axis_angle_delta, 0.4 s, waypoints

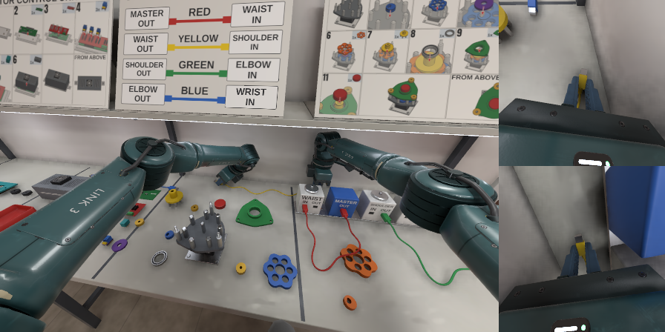R 636 -156 15, -2 -1 -100, -100 -1 2, 14. L 645 221 16, 23 60 -76, 93 -37 -1, 14. Base. Camera 118 14 437, 84 13 -53, 16 -99 0

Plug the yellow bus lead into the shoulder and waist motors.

right position: 1.7 -0.3 4.7; rotation: 0.55 -0.79 0.27 25.6; gripper: 0.0
left position: -2.1 -1.8 7.7; rotation: 0.29 -0.63 -0.72 12.9; gripper: 0.0
base: 0.0 0.0 0.0
